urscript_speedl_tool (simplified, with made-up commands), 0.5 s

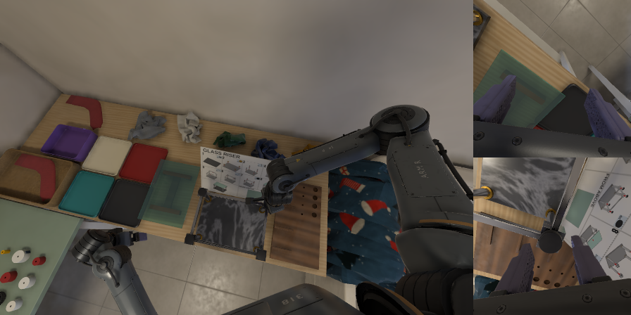R 132 764 107, 0 100 0, -31 0 95, 51. L -418 782 -39, 0 100 0, -96 0 -30, 94. Base. Head -17 68. Camera 1026, 0 92 38, 100 0 0

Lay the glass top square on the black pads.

right: speedl(in_tool([0.000, 0.000, 0.000, 0.00, 0.00, 0.00]), a=5)
right: rq_move(115)
left: speedl(in_tool([0.000, 0.000, 0.000, 0.00, 0.00, 0.00]), a=5)
left: rq_move(0)
set_base([0.160, 0.110, 0.295])
set_head([0.00, 0.00])
